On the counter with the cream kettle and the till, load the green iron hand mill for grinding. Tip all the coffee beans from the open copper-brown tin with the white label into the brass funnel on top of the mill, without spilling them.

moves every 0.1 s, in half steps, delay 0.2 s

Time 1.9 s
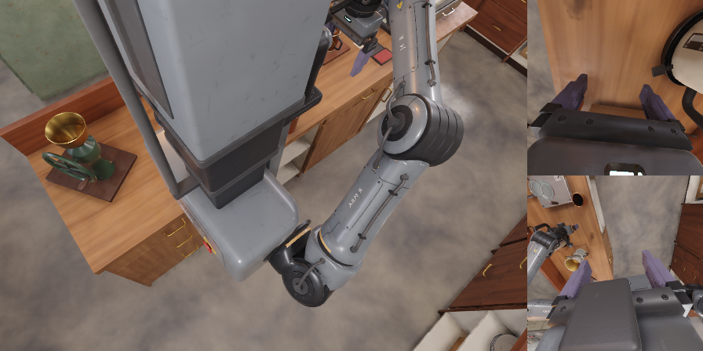C564 R555635393498600500563501422094e567598319 L504775455498600501438498578094e458645453

hold
B501497502
B502490508
B504481515
B507472522
B510463529
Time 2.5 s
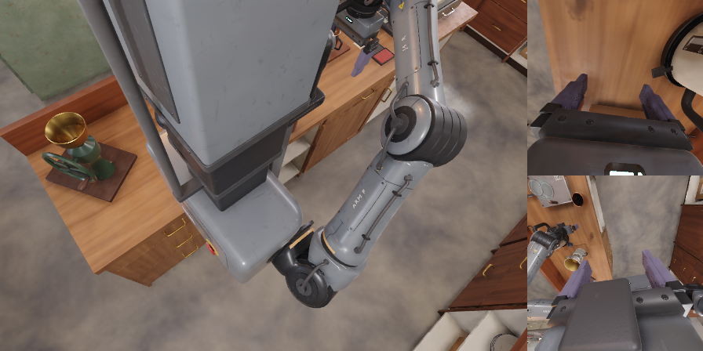C564 R556635392498600500564501423094e568598318 L504775454498600501436498577094e458645452

B512455536
B513449541
B515444545
B517440549
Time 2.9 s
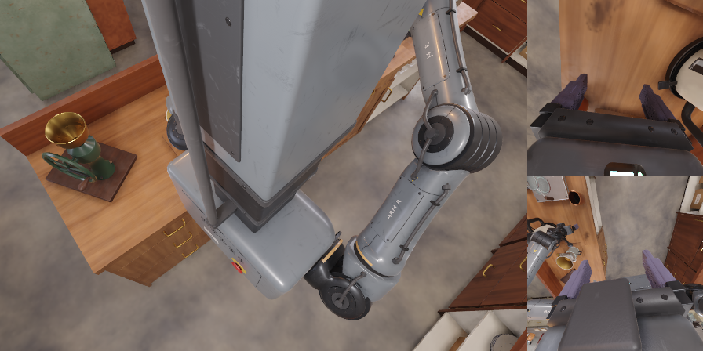C564 R563635387498600500571501430094e581598316 L505775444498600500429498571094e459645439

B518437551
B518435552
B517436551
B517438550
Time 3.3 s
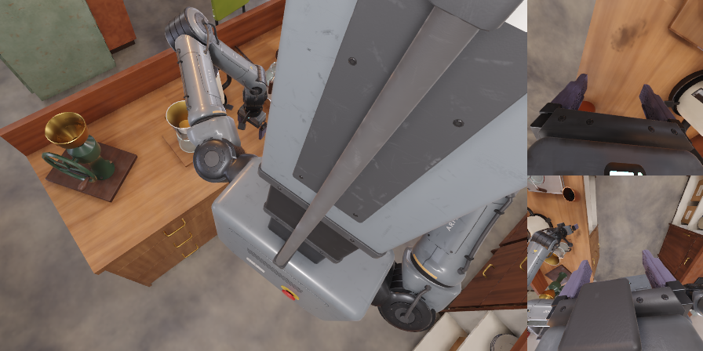C564 R575635381498600499581501441094e603598313 L509775428498600500419498559094e464645417

B516440548
B515444545
B514450541
B512457535
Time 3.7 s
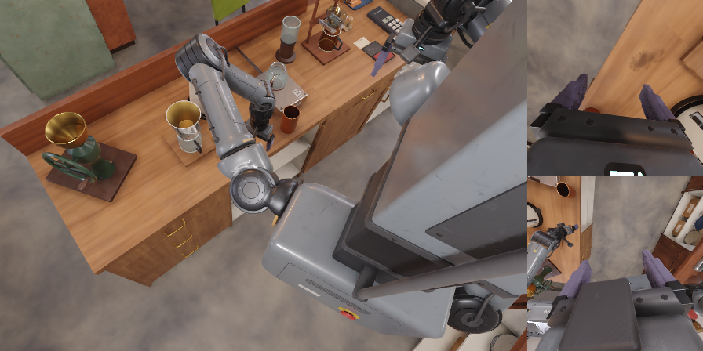C564 R587635377498600499589501454094e626598314 L516775414498600500411498546094e473645396

B509464529
B507472522
B504481515
B502491507
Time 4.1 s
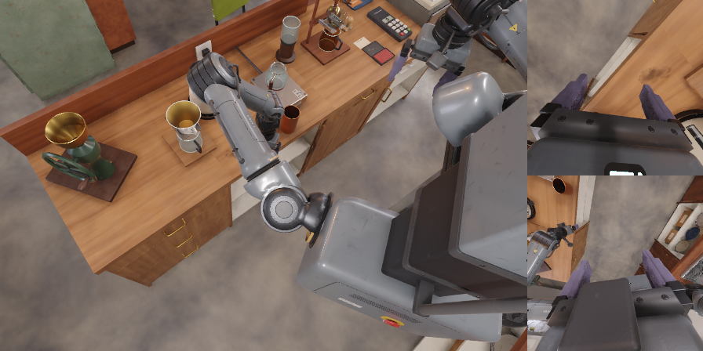C564 R596635376499600499593501464094e642598318 L521775405498600500407498537094e481645381

hold
hold
hold
hold
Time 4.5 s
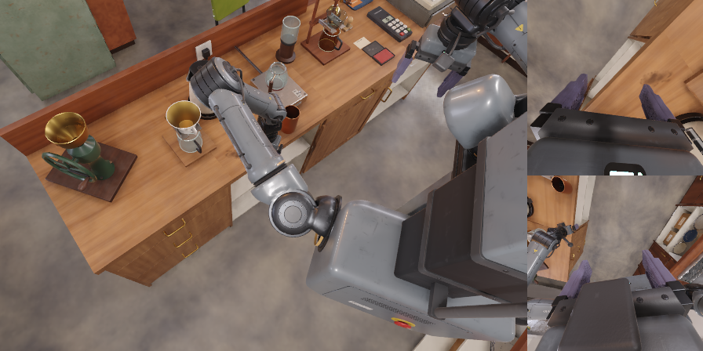C564 R598635376498600499594501466094e646598319 L522775403498600500406498535094e483645378

hold
hold
L498500501502502499500
L496500505503504498500
L495500506502508496500
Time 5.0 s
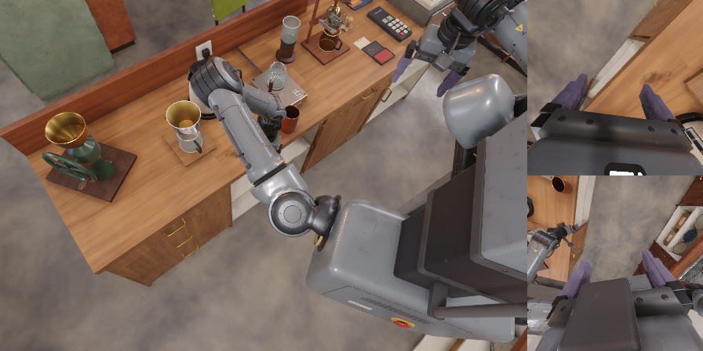C564 R598635376498600499594501466094e646598319 L522775403498600500406498535094e483645378

L493500510504510495500
L491500511505510494500
L489500513505514494500
L488500514508516494500
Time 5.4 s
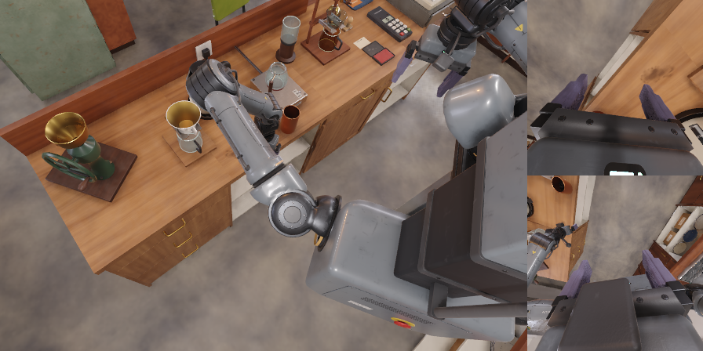C564 R598635376498600499594501466094e646598319 L521775405502600502409500541094e481645376

L488500514510518493500
L486502515511520492500
L486502518513522491500
L484500519514524492500
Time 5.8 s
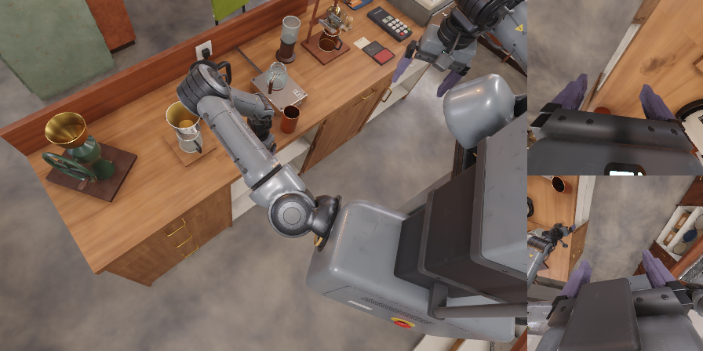C564 R598635376498600499594501466094e646598319 L518775408508599508415502552094e476646373

L482502520517526493500
L482502520520526493500
L481502518523528494500
L484502519524530495500e463524463
